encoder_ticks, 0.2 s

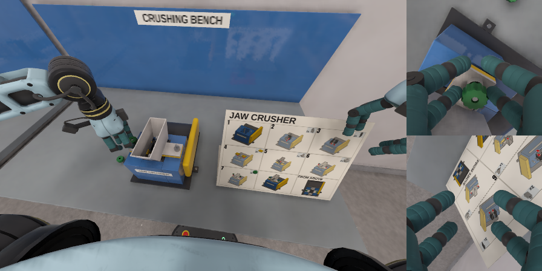R joints 144 81 -109 121 116 -115 15, 331 -332 314, 0 -1 -100, 87 49 0, 36, tips 19 -26 131, 19 26 131, -19 26 131, -19 -26 131. L joints -34 104 44 132 -76 89 81, 353 282 183, 0 0 -100, 86 51 0, 9, tips 19 14 130, 19 -11 129, -19 -20 131, -19 21 131. Torso joints 636. Camera 126 7 548, 60 5 -79, 9 -100 0
3686,2966,812,3423,3368,738,2217,36,19,-26,131,19,26,131,-19,26,131,-19,-26,131,1659,3226,2549,3546,1184,3061,2967,9,19,14,130,19,-11,129,-19,-20,131,-19,21,131,636

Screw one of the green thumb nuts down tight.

3686,2967,812,3423,3368,738,2217,37,19,-26,132,19,26,131,-19,26,131,-19,-26,131,1650,3241,2549,3525,1187,3051,2688,19,19,18,131,19,-17,131,-19,-16,131,-19,17,131,636
